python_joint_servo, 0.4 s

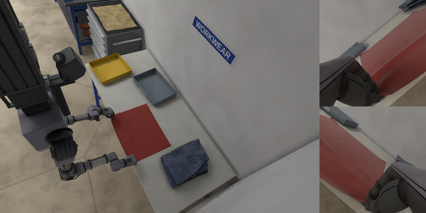R joints -13 -3 88 9 -24 -15, 426 -230 822, 25 3 -97, 96 10 25, 0, tips 14 38 125, 21 48 125, 5 48 126, -11 47 122, -28 48 109. L joints -13 -5 88 6 -24 -14, 428 216 823, 24 -3 -97, -96 10 -25, 0, tips 14 -39 125, 21 -50 125, 5 -49 126, -11 -47 122, -28 -48 109. Torso joints 626. Base. Camera 132 -704 2415, 39 43 -81, 86 -48 16
right.servo_j([-0.229, -0.057, 1.538, 0.154, -0.423, -0.254])
right.gripper.move(0.000)
right.move_thumb(0.014, 0.038, 0.125)
right.move_index(0.021, 0.048, 0.125)
right.move_middle(0.005, 0.048, 0.126)
right.move_ring(-0.011, 0.047, 0.122)
right.move_little(-0.028, 0.048, 0.109)
left.servo_j([-0.221, -0.094, 1.528, 0.110, -0.423, -0.248])
left.gripper.move(0.000)
left.move_thumb(0.014, -0.039, 0.125)
left.move_index(0.021, -0.050, 0.125)
left.move_middle(0.005, -0.049, 0.126)
left.move_ring(-0.011, -0.047, 0.122)
left.move_little(-0.028, -0.048, 0.109)
torso.move(0.626)
base.move(0.000, 0.000, 0.000)

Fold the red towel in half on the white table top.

right.servo_j([-0.261, -0.068, 1.556, 0.103, -0.401, -0.167])
right.move_thumb(0.017, 0.063, 0.114)
right.move_index(0.020, 0.035, 0.119)
right.move_middle(0.005, 0.041, 0.122)
right.move_ring(-0.011, 0.048, 0.122)
left.servo_j([-0.252, -0.100, 1.549, 0.078, -0.408, -0.182])
left.move_thumb(0.018, -0.064, 0.114)
left.move_index(0.020, -0.036, 0.120)
left.move_middle(0.005, -0.041, 0.122)
